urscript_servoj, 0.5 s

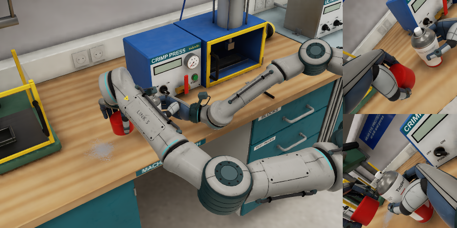R joints 98 -17 57 62 -15 51 22, 627 327 91, 34 94 -5, 94 -34 1, 54, tips 15 9 123, 21 79 123, 4 77 124, -12 79 120, -28 80 107. L joints 99 71 95 75 -57 -81 6, 610 434 115, 0 0 -100, -94 34 0, 58, tips 15 -11 123, 21 -83 123, 4 -84 123, -12 -78 120, -28 -80 106. Torso joints 701. Camera -83 811 731, 62 -50 -61, -66 -75 -5
servoj([1.7060, -0.2997, 0.9946, 1.0851, -0.2679, 0.8901, 0.3777]) # right
rq_move(106) # right
set_thumb([0.015, 0.009, 0.123]) # right
set_index([0.021, 0.079, 0.123]) # right
set_middle([0.004, 0.077, 0.124]) # right
set_ring([-0.012, 0.079, 0.120]) # right
set_little([-0.028, 0.080, 0.107]) # right
servoj([1.7260, 1.2477, 1.6656, 1.3030, -0.9957, -1.4166, 0.0993]) # left
rq_move(96) # left
set_thumb([0.015, -0.011, 0.123]) # left
set_index([0.021, -0.083, 0.123]) # left
set_middle([0.004, -0.084, 0.123]) # left
set_ring([-0.012, -0.078, 0.120]) # left
set_little([-0.028, -0.080, 0.106]) # left
set_torso([0.701])

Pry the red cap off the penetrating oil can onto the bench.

servoj([1.7048, -0.2999, 0.9954, 1.0848, -0.2696, 0.8917, 0.3805]) # right
rq_move(148) # right
set_thumb([0.015, 0.049, 0.110]) # right
set_index([0.021, 0.057, 0.119]) # right
set_middle([0.005, 0.060, 0.119]) # right
set_ring([-0.011, 0.071, 0.119]) # right
set_little([-0.029, 0.076, 0.108]) # right
servoj([1.6310, 1.2905, 1.5914, 1.3603, -1.0444, -1.2101, 0.0079]) # left
rq_move(136) # left
set_thumb([0.017, -0.049, 0.111]) # left
set_index([0.020, -0.060, 0.121]) # left
set_middle([0.005, -0.069, 0.120]) # left
set_ring([-0.012, -0.075, 0.120]) # left
